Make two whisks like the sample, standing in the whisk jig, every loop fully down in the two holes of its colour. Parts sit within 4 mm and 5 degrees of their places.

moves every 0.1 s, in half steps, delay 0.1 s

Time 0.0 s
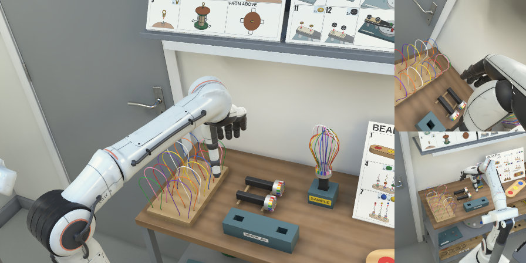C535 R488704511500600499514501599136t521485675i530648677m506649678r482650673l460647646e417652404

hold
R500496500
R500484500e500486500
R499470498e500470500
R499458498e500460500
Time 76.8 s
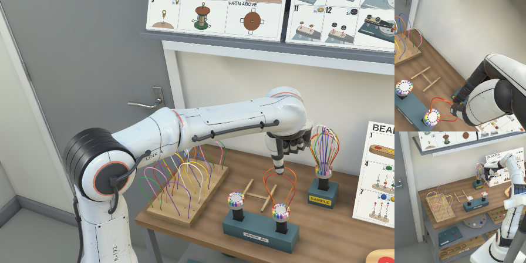C535 R527706493497600499520501598000t521553677i524572678m509562600r486558589l470557580e444619402

R501500497
hold
R500502500
hold
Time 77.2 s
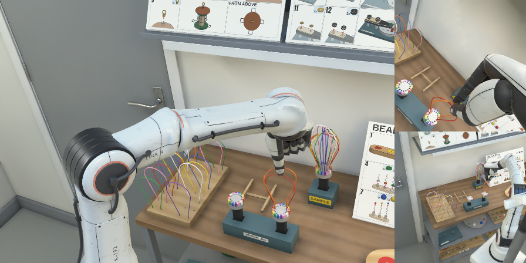C535 R527707493497600499520501598000t521553677i524572678m509562600r486558589l470557580e444619403

R499504498
R499506498
R499508498
R500508500
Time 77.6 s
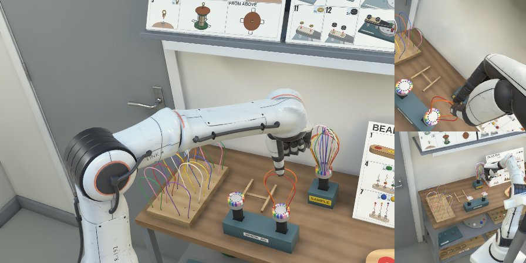C535 R527708493497600499520501598000t521553677i524572678m509562600r486558589l470557580e444620403

R498508501t501504499i499503500
R498510504t500501500i500501501
R498510504t500499500
R499506503i500501500
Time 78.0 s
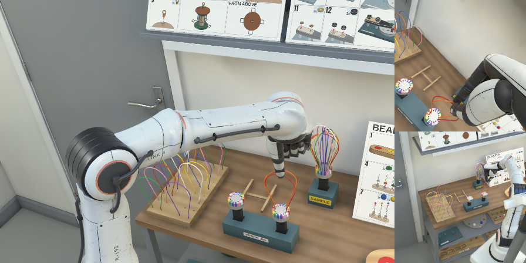C535 R527710493497600499520501598000t521553677i524572678m509562600r486558589l470557580e445620403

R500502500t500498500i500501501
Rt500497500i499502501
Rt500494500i499506501m500500501r500500501l500500501
Rt500494500i498511501m500500503r500500503l500500502
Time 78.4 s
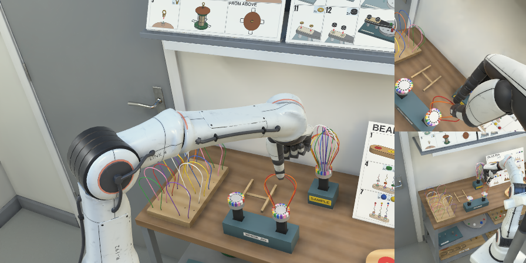C535 R527711494497600499520501598000t521551677i524575679m509562600r486558589l470557580e445620404

Rt500497500i498512501
Rt500501500i499505499m500500503r500500503l500500502
Rt500503500i500499499m500500502r500499502
R497482499i500498499m500500502l501499502
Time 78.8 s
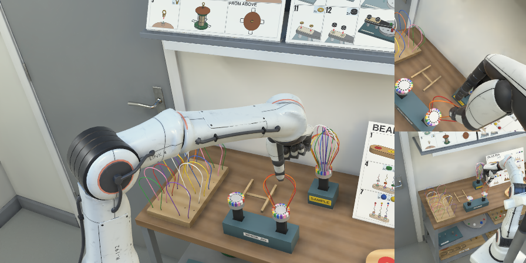C535 R527711494497600499520501598007t521546677i522586680m509562603r486558591l469556582e445620404

R493462504
R470460523502506499500
R440474547500510500500
R418492565499514498500
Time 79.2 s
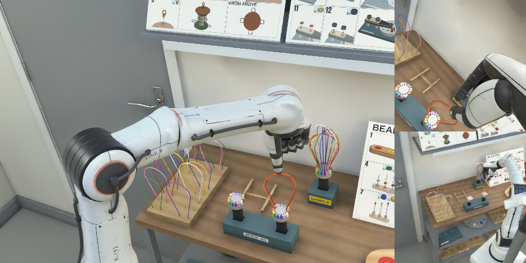C535 R525705496497600500522501598003t521548677i522584679m509562605r486557593l470556584e443619402

R411508572501516497500
R411522572502514499500
R411534572502516499500
R410542575502516499500r500500501
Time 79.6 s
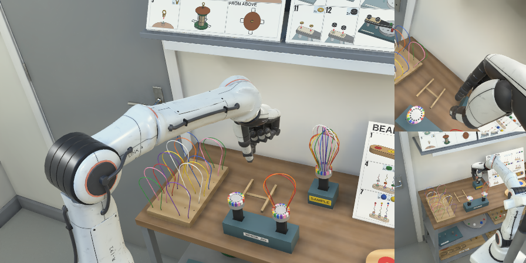C535 R509706509498600499531501595003t521549677i522584679m509562605r486557593l470556584e438619400

R410544575502516499500
R411546572502516499500
R414544570503514498500
R417542568504514500500
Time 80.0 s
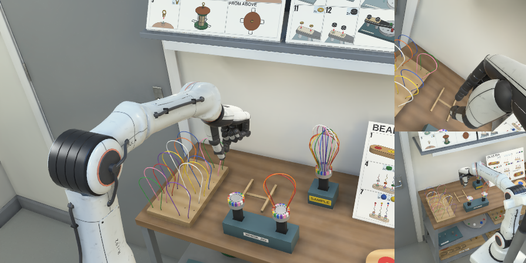C535 R488716527499600499544502590003t521549677i522584679m509562605r486557594l470555585e438619405

R423538562503514501500
R437534551502510499500
R452526540502506499500
R461522529
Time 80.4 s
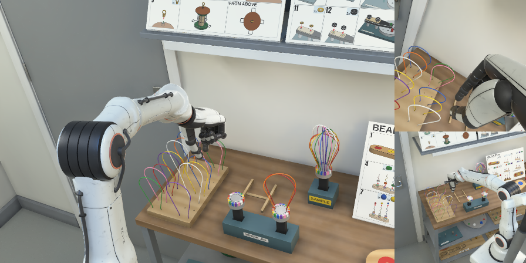C535 R471724541500600500553500585003t521549677i522584679m509562605r486557594l470555585e438621416

R470518523
R482510513
R495504503
hold
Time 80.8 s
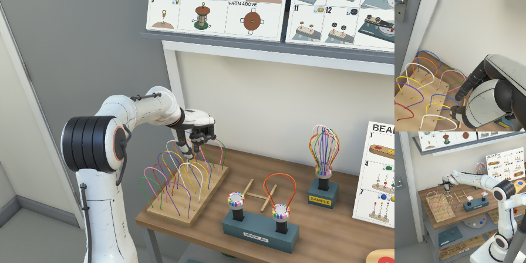C535 R465729547501600500554500584003t521549677i522584679m509562605r486557594l470555585e437623422

hold
hold
hold
R501498497500502500500
R502498496
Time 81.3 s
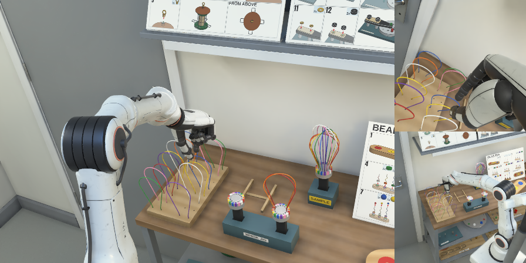C535 R464729547500600500554500584003t521549677i522584679m509562605r486557594l470555585e437623422

hold
hold
hold
R499508494
